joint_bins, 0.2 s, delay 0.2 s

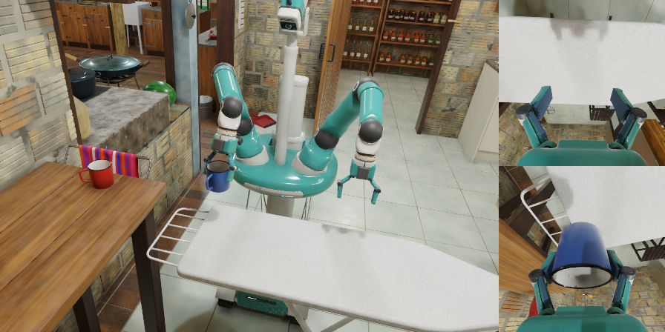R joints -20 30 79 -33 64 44, 588 -135 1087, 33 -9 -94, 25 97 0, 78. L joints 5 22 80 -20 66 0, 546 322 1059, 18 -1 -98, 0 100 -1, 96. Torso joints 529. Camera 1598 198 1737, -85 -19 -50, -24 97 5

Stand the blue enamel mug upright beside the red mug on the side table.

144 125 124 126 129 128 175 128 128 128 128 128 128 254 128
